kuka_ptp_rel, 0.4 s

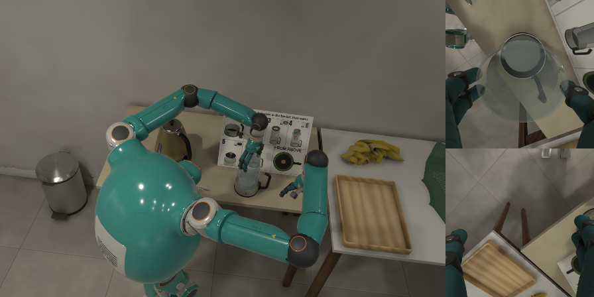R joints 121 103 -94 115 -65 97 126, 341 -381 336, 0 0 -100, 0 100 0, 126, tips 0 -75 146, 12 74 147, -12 74 147. L joints 106 24 -85 73 -76 84 75, 470 -50 189, -2 1 -100, 100 9 -2, 94, tips 0 59 146, 12 -53 146, -12 -52 147. Torso joints 485. Base. Camera -496 -711 1469, 52 45 -72, 71 -70 7

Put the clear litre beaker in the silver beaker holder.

L: PTP_REL {A1 -0.74, A2 -0.46, A3 -0.48, A4 0.07, A5 -0.61, A6 -0.85, A7 0.27}
L: GRIP(79.2)
